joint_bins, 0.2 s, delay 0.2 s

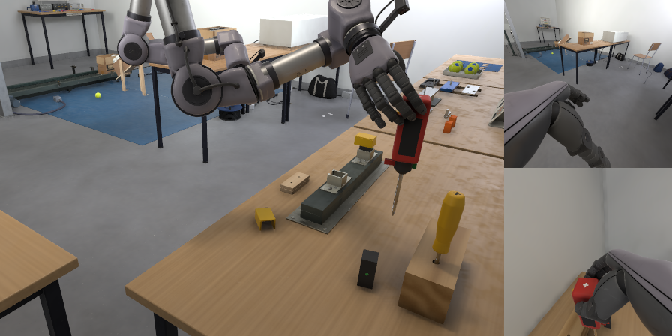R joints 6 16 107 -43 -100 124, 438 -510 300, 53 -44 -72, -56 -82 8, 36, tips 15 20 124, 23 71 125, 5 72 125, -13 72 121, -36 84 110. L joints -21 5 120 139 78 -58, 360 327 103, 60 12 -79, 25 -97 3, 96, tips 15 12 123, 26 -105 124, 5 -106 125, -16 -106 122, -40 -102 103. Torso joints 588. Base. Camera 69 -1065 475, 17 89 -43, 98 -18 2

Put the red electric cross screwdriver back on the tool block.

154 126 84 122 131 145 56 128 128 128 128 128 128 128 128 128 128 128 128 128 128 128 128 128 128 128 128 128 255 128 128 128 128 128 128 128 128 128 128 128 128 128 128 128 128 128 128 128
